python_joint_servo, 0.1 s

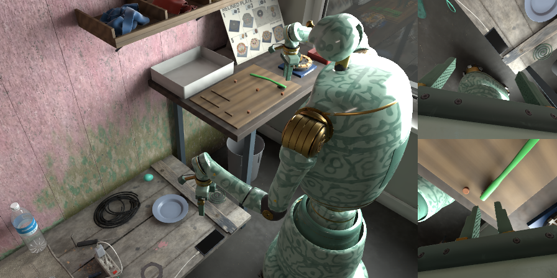R joints 73 71 -55 122 130 -126 45, 429 -345 902, 0 -1 -100, 73 -69 1, 27. L joints 14 6 4 102 54 -131 73, 422 292 630, 0 0 -100, 47 -88 0, 110. Torso joints 229. Base. Camera -139 991 1746, 46 -60 -66, -80 -61 0
right.servo_j([1.283, 1.246, -0.964, 2.122, 2.266, -2.200, 0.782])
right.gripper.move(0.027)
left.servo_j([0.247, 0.105, 0.066, 1.787, 0.938, -2.287, 1.278])
left.gripper.move(0.110)
torso.move(0.229)
base.move(0.000, 0.000, 0.000)

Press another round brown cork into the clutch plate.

right.servo_j([1.311, 1.172, -1.039, 2.188, 2.237, -2.179, 1.058])
